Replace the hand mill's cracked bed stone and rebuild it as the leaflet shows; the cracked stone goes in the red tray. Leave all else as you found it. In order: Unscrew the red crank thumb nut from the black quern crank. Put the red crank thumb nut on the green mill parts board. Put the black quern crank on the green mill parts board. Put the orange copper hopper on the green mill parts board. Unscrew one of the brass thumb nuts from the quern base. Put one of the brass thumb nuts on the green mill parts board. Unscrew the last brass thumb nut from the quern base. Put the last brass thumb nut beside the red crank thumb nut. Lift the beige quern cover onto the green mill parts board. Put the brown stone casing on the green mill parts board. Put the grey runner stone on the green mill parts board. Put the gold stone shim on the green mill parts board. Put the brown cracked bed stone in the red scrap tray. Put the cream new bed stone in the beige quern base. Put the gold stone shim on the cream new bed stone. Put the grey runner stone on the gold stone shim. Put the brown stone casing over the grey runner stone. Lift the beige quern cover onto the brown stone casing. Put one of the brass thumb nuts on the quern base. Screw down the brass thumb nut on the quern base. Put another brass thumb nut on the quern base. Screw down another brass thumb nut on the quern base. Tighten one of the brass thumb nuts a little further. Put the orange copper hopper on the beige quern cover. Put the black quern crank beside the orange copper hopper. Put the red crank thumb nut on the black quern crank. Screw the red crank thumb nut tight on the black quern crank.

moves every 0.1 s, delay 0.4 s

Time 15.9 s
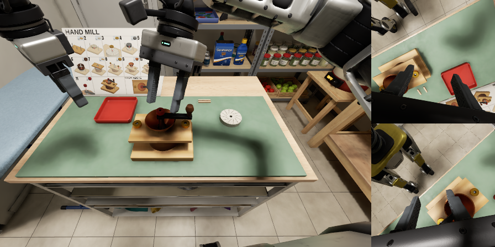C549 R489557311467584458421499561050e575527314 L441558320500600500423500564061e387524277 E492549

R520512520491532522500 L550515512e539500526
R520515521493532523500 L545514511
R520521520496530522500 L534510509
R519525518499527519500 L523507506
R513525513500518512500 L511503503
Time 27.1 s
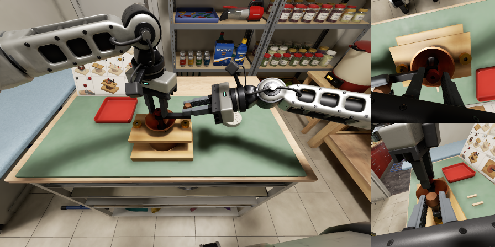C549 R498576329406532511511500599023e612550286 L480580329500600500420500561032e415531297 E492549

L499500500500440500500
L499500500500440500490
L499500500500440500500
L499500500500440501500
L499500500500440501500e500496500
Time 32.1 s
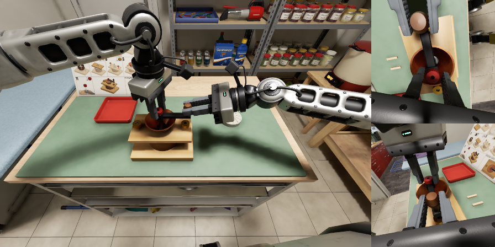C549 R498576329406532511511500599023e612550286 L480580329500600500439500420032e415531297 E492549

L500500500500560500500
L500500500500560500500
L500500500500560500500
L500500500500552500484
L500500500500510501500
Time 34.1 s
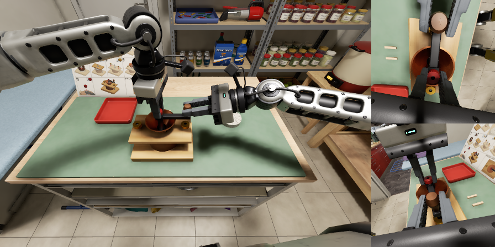C549 R498576329406532511511500599023e611551286 L480580329500600500495500400021e415531297 E492549

L499500499499440500500e501494500
L499500499500440500500
L500500499500440501500
L500500499499440501500
L500500499499440500500
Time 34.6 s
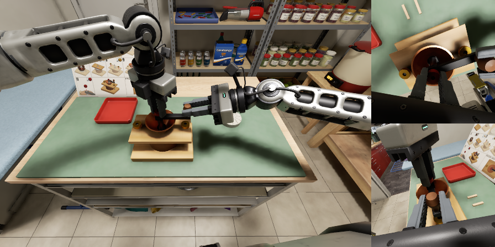C549 R498576329406532510511500599023e611550286 L480580329500600500588500453021e415531297 E492549

L500500499500441500500
L500500499500441500500
L500500500499440500500
L500500500499440500500
L500500500500444501500
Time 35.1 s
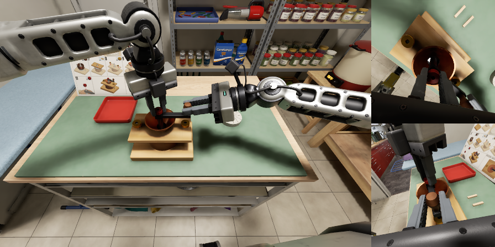C549 R498575329406532510511500599023e612550286 L480579329500600500581500559021e415528297 E492549

L500500499500465501500
L499500500500487500500
L499500500
hold
L500500500500504501514
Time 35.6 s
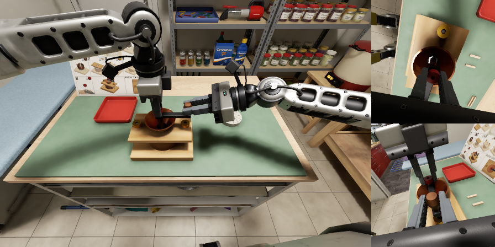C549 R498575329406532510511500599023e612550286 L480579329500600500487500599021e415526297 E492549

L500500500500525501511
L500500500499548500500
L500500500499558500500
L500500500500559500500
L500500500500560500500
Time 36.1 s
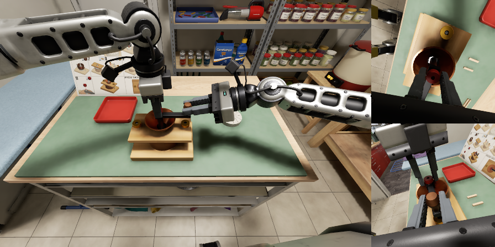C549 R498575329406532511511500599023e612550286 L480579329500600500491500600034e415526297 E492549

L500500500500560500500
L500500500500560500500
L500500499500560500500
L500500500500560500500
L500500500500559500500
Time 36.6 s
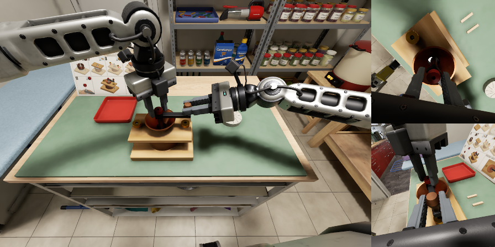C549 R498575329406532511511500599023e612550286 L480579329500600500589500545032e415528297 E492549

L500500500500559500500
L500500500500560499500
L500500500499560500500
L500500500499560500500
L501500500500560500500
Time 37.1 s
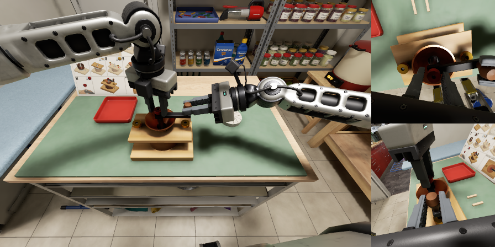C549 R498575329406532511511500599023e612550286 L480579329499600500580501439032e415529297 E492549

L500500500500560500500
L500500500500560500500e500497500
L500500500500559500500
L500500500500559500500
L500500500499560500500
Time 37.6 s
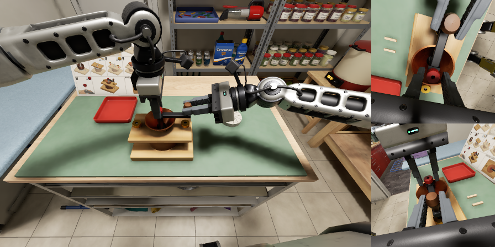C549 R498575329406532511511500599023e612550286 L480579329499600500480500402032e415530297 E492549

L500500500499560500500
L500500500500560500500
L500500500500560500500
L500500500500560500500
L500500500500560500500
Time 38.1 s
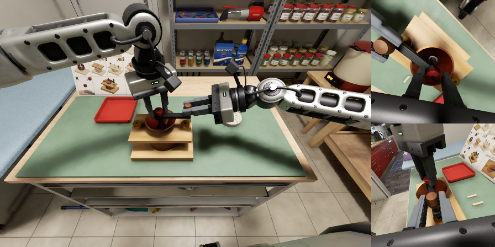C549 R498576329406532511511500599023e612550286 L480580329500600500403500475032e415531297 E492549

L500500500500551500484
L500500500500510500500
L500500500500465500500
L500500500500444500500
L500500500500440500500
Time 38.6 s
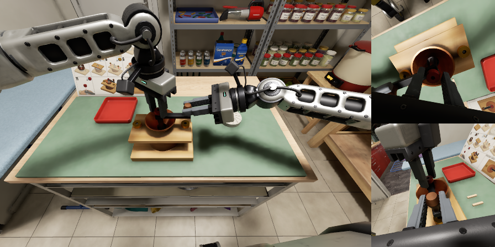C549 R498576329406532511511500599023e612550286 L480579329500600500432500573030e415531297 E492549

L499500500500440500500
L499500500500440500490
L499500500500440500500
L499500500500440501500
L499500500500440501500e500496500
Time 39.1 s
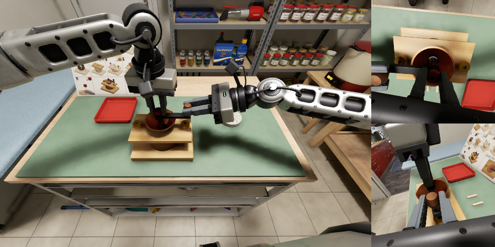C549 R498576329406532511511500599023e612550286 L480579329500600500400500493023e415531297 E492549

L499500500500440501500
L499500500500440500500
L499500500500440500500
L499500499500440501500
L499500499500440501500
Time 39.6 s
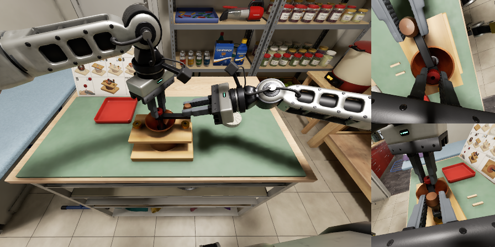C549 R498577329406532511511500599023e611551286 L480580329500600500463500407023e415531297 E492549

L499500499500440500500
L499500500499440500500e501494500
L500500500499440500500
L500500499499440501500
L500500499500441501500
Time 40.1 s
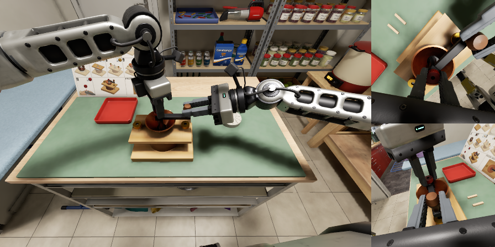C549 R498577329406532510511500599023e611551286 L480580329500600501568500427022e415531297 E492549

L500500499500441500500
L500500500500440500500
L499500500500440500500
L500500500500440500500
L500500500500440500500
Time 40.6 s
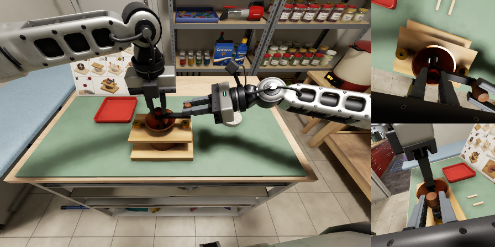C549 R498575329406532510511500599023e612550286 L480579329500600500598500518022e415528297 E492549

L500500500500440501500
L500500500499444501500
L499500500500465500500
L499500499500487500500
hold
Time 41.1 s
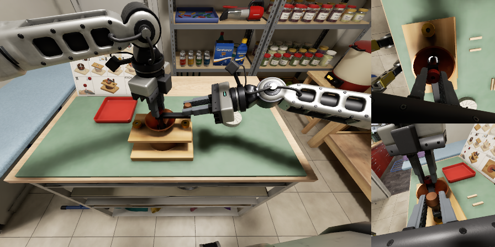C549 R498575329406532510511500599023e612550286 L480579329500600500527500596022e415527297 E492549

L500500500
L500500500500504500515
L500500500500525500510
L500500500500547500500
L500500500500557500500
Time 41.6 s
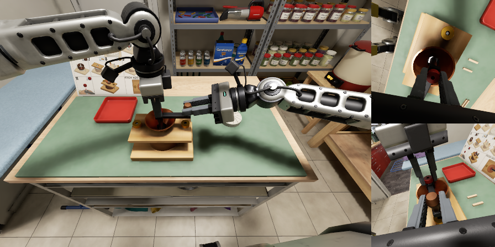C549 R498575329406532510511500599023e612550286 L480579329500600500484500599022e415527297 E492549

L500500500500559500500
L500500500500559501500
L500500500500559500500
L500500500500559500500
L500500500500559500500
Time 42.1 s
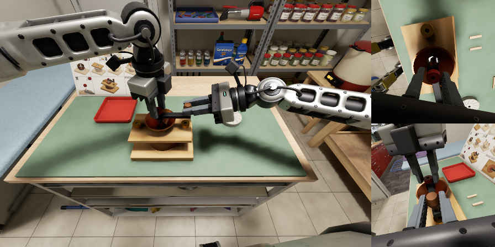C549 R498575329406532511511500599023e612550286 L480579329500600500560500580032e415528297 E492549

L500500500500559500500
L500500500500559500500
L500500500500559500500
L500500500500559500500
L500500500500559500500
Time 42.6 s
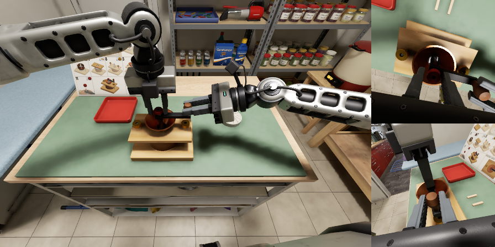C549 R498575329406532511511500599023e612550286 L480579329500600500598500483032e415529297 E492549

L500500500500559500500
L500500500500559500500
L500500500499559500500
L500500500499559500500
L500500500500559500500
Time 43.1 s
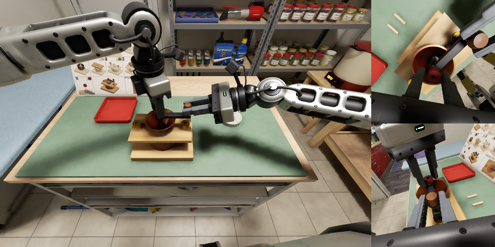C549 R498575329406532511511500599023e612550286 L480579329500600500529500404032e415530297 E492549

L500500500500559500500
L500500500500559500500
L500500500500559500500
L500500500500560500500
L500500500500560500500
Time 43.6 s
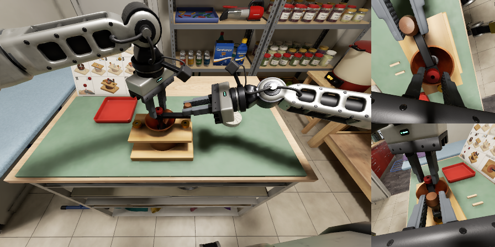C549 R498575329406532511511500599023e612550286 L480579329500600500435500424032e415531297 E492549

L500500500499559500500
L500500500499559500500e500498500
L501500500500551500484
L500500500500510500500
L500500499500466500500
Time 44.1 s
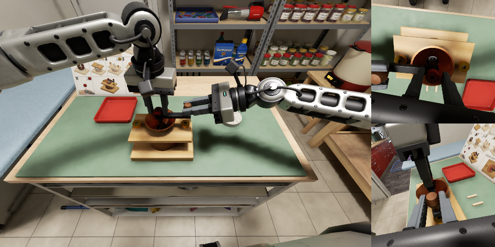C549 R498575329406532511511500599023e612550286 L480579329500600500406500535032e415531297 E492549

L500500500500445500500
L500500500500441500500
L499500500500440500490
L499500500500441500500
L499500500500441501500
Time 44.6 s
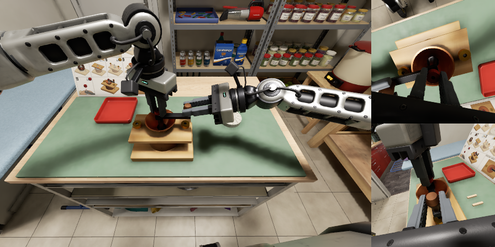C549 R498576329406532511511500599023e612550286 L480579329500600500409500541023e415531297 E492549

L500500500500440501500
L499500500500441501500
L499500500500441500500e500497500
L499500500500441500500
L499500500500441501500
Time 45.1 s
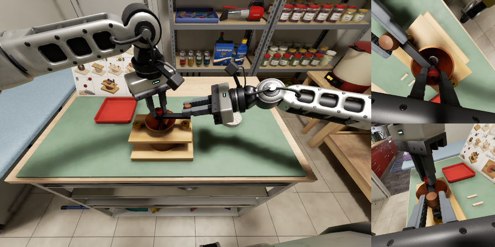C549 R498576329406532511511500599023e612550286 L480579329500600500430500428023e415531297 E492549

L499500500500441501500
L499500499500441501500
L499500499500441500500
L499500499500441500500e500497500
L499500500499440500500
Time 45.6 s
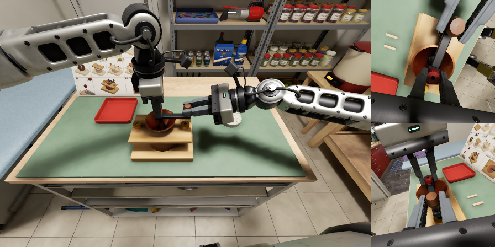C549 R498576329406532511511500599023e611551286 L480580329500600500532500405023e415531297 E492549

L500500500499440500500
L500500500500441501500
L500500499500441501500
L500500499500441500500e499495499
L500500500500441500500
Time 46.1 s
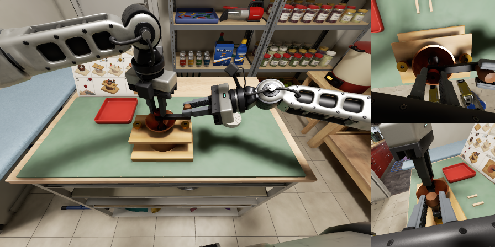C549 R498577329406532510511500599023e611551286 L480580329500600500599500487023e415530297 E492549

L500500500500441500500
L500500500500441500500
L500500500500441500500
L500500500500445500500
L500496500500466500500
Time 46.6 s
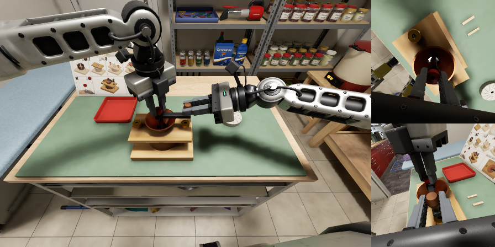C549 R498575329406532510511500599023e612550286 L480578329500600500565500576023e415527297 E492549

L500493500500488500500
L500494500
hold
hold
hold
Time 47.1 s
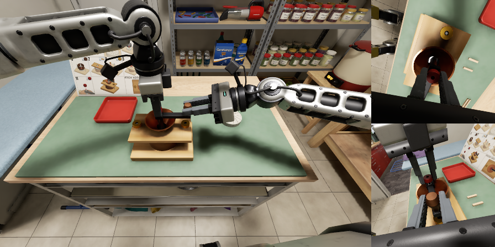C549 R498575329406532511511500599023e612550286 L480577329500600500485500599023e415526297 E492549

L495495498500505500500
L488492496500513500500
L476496493500525500500
L466504490500537500500
R501502500500500503500 L458512488500545500500
R502504500500500506500 L454517487499550500500
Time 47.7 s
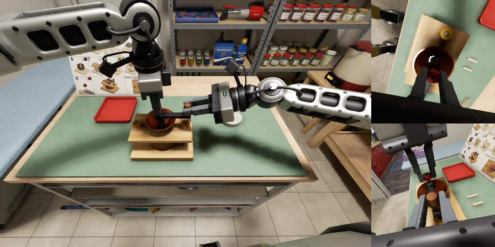C549 R498575329406532511511500599023e612550286 L479576328500600500488500599023e415525297 E492549

R503505500500500507500 L454521486499551500500
R503504500500500507500 L454523486500550500500
R503504500500500506500 L455526487500549500500
R502504500501500506500e500507495 L457528487500548500500e473508467
R501503500500500504500e499507496 L458530487500547501500
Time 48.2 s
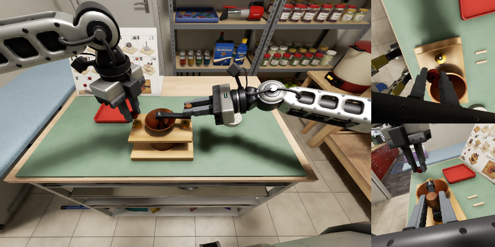C549 R499576329404528511511500599023e612553284 L460579323500600500555500584023e398529287 E492549

R501501500500500501527 L459532488500545500500
L463536489500541500500
R500499500 L467538490500537500500
R500492500 L476536493501528500500
R498484500499500498500 L484533496501517500500
